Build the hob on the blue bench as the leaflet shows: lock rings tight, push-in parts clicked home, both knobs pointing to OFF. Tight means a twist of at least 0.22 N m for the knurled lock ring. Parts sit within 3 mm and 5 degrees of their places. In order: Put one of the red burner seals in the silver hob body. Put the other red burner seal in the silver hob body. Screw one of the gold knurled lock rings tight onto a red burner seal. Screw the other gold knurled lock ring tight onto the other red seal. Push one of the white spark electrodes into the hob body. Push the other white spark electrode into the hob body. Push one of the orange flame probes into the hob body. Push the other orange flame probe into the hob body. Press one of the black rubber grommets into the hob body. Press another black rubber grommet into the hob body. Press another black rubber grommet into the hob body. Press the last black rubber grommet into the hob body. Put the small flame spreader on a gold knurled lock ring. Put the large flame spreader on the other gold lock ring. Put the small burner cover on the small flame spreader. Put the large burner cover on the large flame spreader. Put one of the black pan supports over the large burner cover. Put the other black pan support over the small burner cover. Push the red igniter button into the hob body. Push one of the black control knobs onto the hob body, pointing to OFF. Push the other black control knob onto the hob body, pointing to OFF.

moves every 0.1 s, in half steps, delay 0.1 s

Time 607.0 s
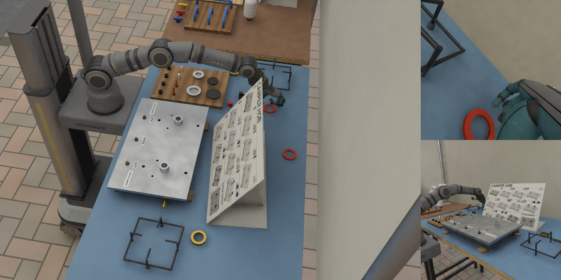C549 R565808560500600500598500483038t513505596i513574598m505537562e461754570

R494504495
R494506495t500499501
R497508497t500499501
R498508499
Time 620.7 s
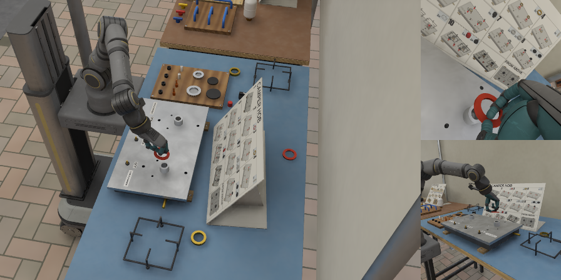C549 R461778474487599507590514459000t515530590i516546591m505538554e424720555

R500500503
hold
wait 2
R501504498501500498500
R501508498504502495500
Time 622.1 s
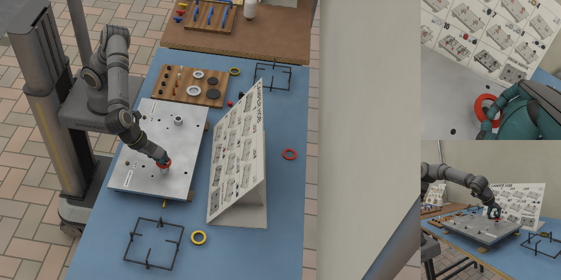C549 R462789472504597523590507458000t515530591i516546591m505538554e427724546

hold
hold
hold
R502502501502500501500
R503504500503500505500
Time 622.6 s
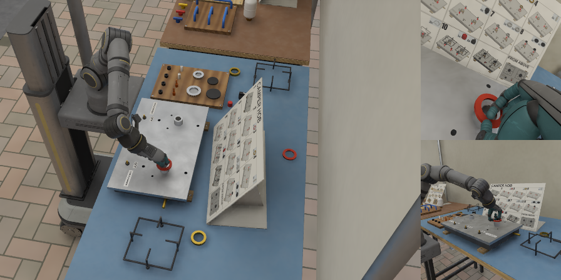C549 R462790472505597523590506457000t515530591i516546591m505538554e428725546

R503506500
R503506500502500507500
R500506500
R500506500
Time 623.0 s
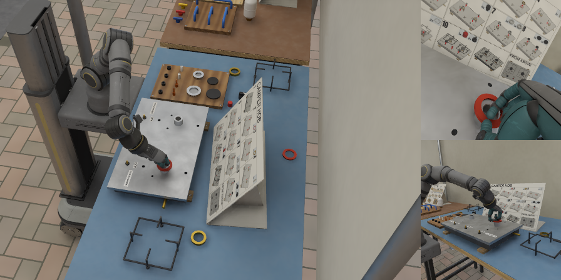C549 R463791472501597525590510457000t515530591i516546591m505538554e429726545

hold
R500502500
hold
hold
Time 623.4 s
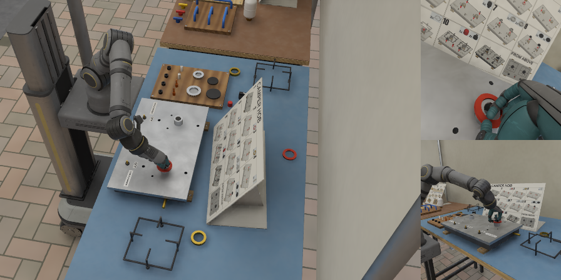C549 R463792472501597525590510457000t515529591i516546591m505538554e429726545

R500502500
R499502502
Rt500501500i500499500
Rt500499500i500501500
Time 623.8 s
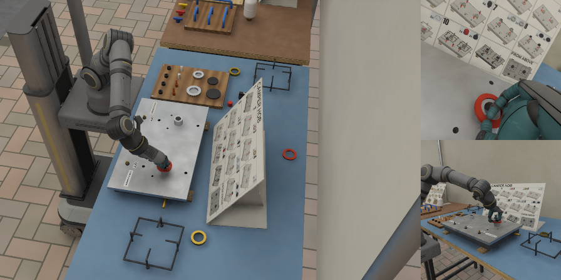C549 R462792472501597525590510457000t515529591i516546591m505538554e429726545

Rt500498500i500502500
Rt500497500i500503500
Rt500497500i500503501
Rt500497500i499505501
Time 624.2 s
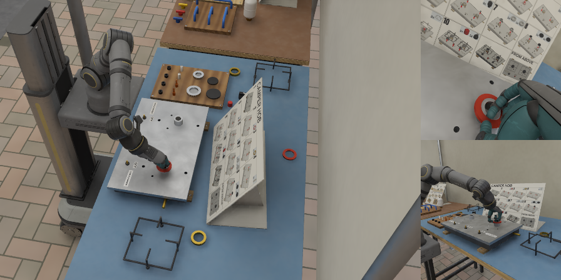C549 R462792473501597525590510457002t515527591i516547591m505538554e429726545

Rt500499500i499505501
Ri499505501
hold
hold
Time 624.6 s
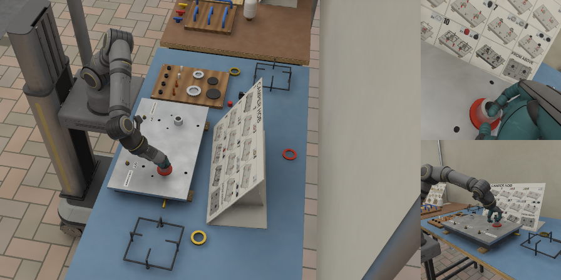C549 R462792473501597525590510457006t515526591i515551591m505538554e429726545

hold
R502494501
R500486503
R499472504
R498460509m500499504
R498452509m500499506
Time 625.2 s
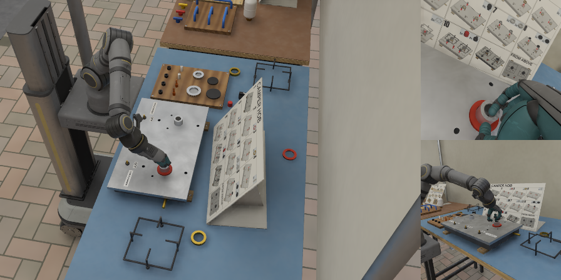C549 R462789473501597525590510457007t515526591i515553592m505538554e428725547

R498450512m500499506
R498460509m500500504
R499472507m500500503
R500486503
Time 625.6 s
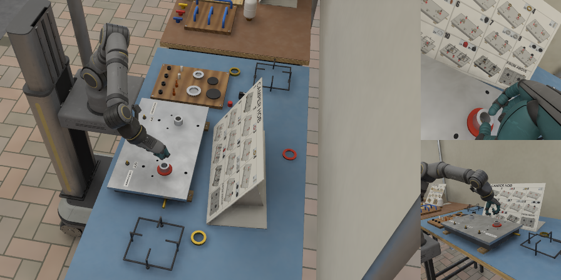C549 R462781475501597525590510457006t515526591i515553592m505536561e425723549

hold
hold
hold
Rt500499501i499502501m500500501
Rt499489509i498515506m499504510
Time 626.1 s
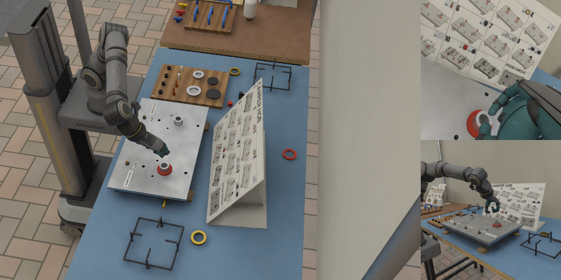C549 R462780475501597525590510457007t515526591i515553592m505536562e425723549

Rt499468512i499536506m498521528
Rt499453503i499547499m497555532
Rt498457492i502536495m499567518
Rt498472487i505523491m500551502
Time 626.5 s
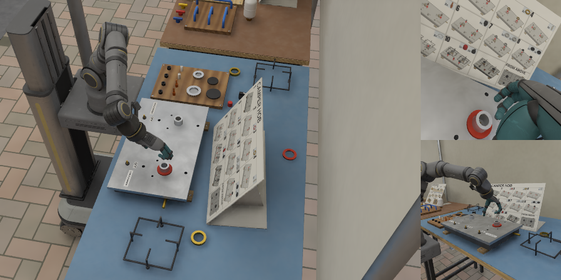C549 R462780475501597525590510457081t514482599i514599596m503583599e425723549

Rt499487491i504511494
Rt500494495m501511495
Rt500497497
R502498507t500499498
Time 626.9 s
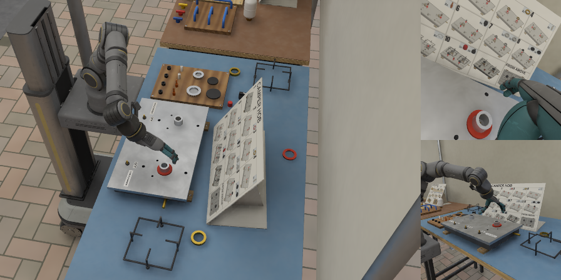C549 R462780475501597525590510457081t513469590i517610590m504610591e425723549

R506498518500498500500m500501499
R512494539497498500500
R519492562496496499500
R524488584491496498500
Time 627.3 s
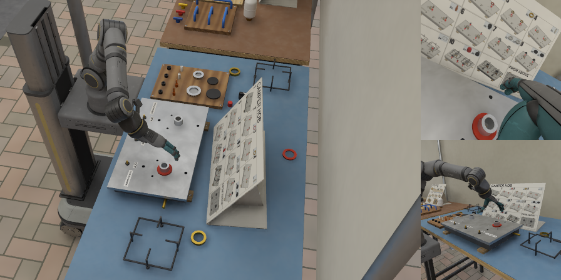C549 R463779481501597524590510458081t513469589i517610590m504611591e421719554

R529486597491494498500
R530484602491494498500
R532484603493494499500
R533484602493494499500
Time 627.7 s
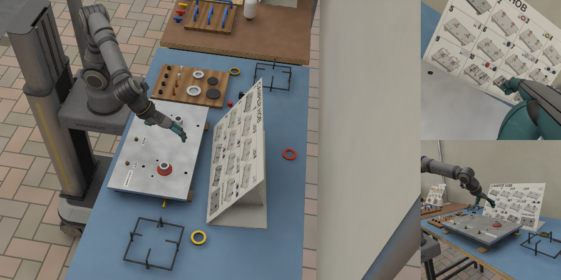C549 R469776502501598517592506461081t513469589i517610590m504611591e403714564

R534484600491494498500
R535484599493494496500
R535486599493494496500
R541488595494494498500
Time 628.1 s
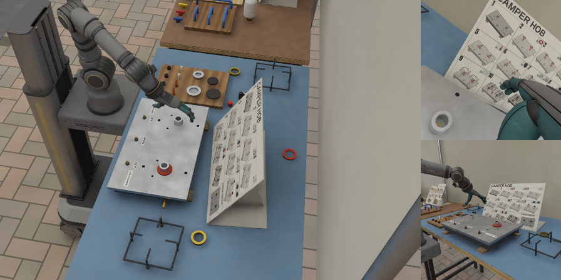C549 R475774518502599513593502464081t513469589i517610590m504611591e389715568

R547490591494496498500
R555492584498504496500
R560496578506516489500
R567500573510524485500
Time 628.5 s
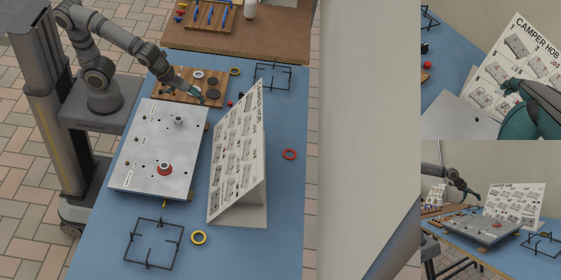C549 R486772535507599511591498459081t513469589i517610590m504611591e387715571

R574506571512528482500
R580510566515528481500
R586512563515530481500
R587512558515530481500
